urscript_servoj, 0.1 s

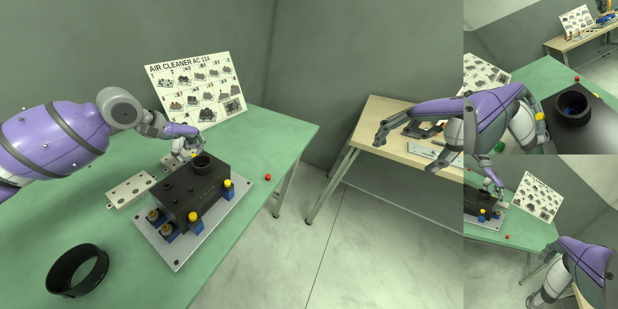R joints 113 91 -62 116 99 -71 1, 438 -349 1052, 0 0 -100, 90 44 0, 75, tips 15 2 124, 24 92 125, 6 91 125, -10 40 66. L joints 95 49 -59 105 78 -64 15, 541 110 939, -10 -17 -98, -79 61 -3, 6, tips 18 -32 106, 18 -60 108, 7 -45 63, -10 -43 56. Torso joints 381. Base. Head 0 41. Camera 186 0 1268, 75 0 -66, 0 -100 0
servoj([1.9655, 1.5934, -1.0879, 2.0332, 1.7314, -1.2398, 0.0099]) # right
rq_move(57) # right
set_thumb([0.015, 0.002, 0.124]) # right
set_index([0.024, 0.092, 0.125]) # right
set_middle([0.006, 0.091, 0.125]) # right
set_ring([-0.010, 0.040, 0.066]) # right
servoj([1.6497, 0.8601, -1.0328, 1.8262, 1.3698, -1.1249, 0.2568]) # left
rq_move(240) # left
set_thumb([0.018, -0.032, 0.106]) # left
set_index([0.018, -0.060, 0.108]) # left
set_middle([0.007, -0.045, 0.063]) # left
set_ring([-0.010, -0.043, 0.056]) # left
set_torso([0.381])
set_base([0.000, 0.000, 0.0000])
set_head([0.0016, 0.7196])

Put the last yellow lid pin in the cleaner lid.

set_middle([0.006, 0.092, 0.125]) # right
servoj([1.6447, 0.8565, -1.0339, 1.8179, 1.3783, -1.1222, 0.2393]) # left
rq_move(248) # left
set_thumb([0.018, -0.033, 0.105]) # left
set_index([0.019, -0.057, 0.106]) # left
set_base([0.000, 0.000, 0.0002])
